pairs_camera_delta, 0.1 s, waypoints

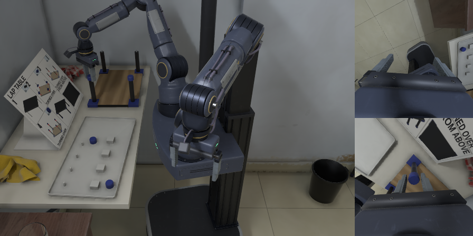R -407 -192 1560, 0 81 59, -74 -39 54, 37. L 47 139 913, 0 81 59, -89 -27 36, 110. Base. Camera 918, 0 -81 -59

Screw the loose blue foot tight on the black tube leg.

R: position x=+0 y=+0 z=+0 rotation rx=+0.0 ry=-33.9 rz=-24.4 | L: position x=+0 y=+0 z=+0 rotation rx=+0.0 ry=+0.2 rz=+0.0 | base forward=+1 left=+0 turn_left=+0.0
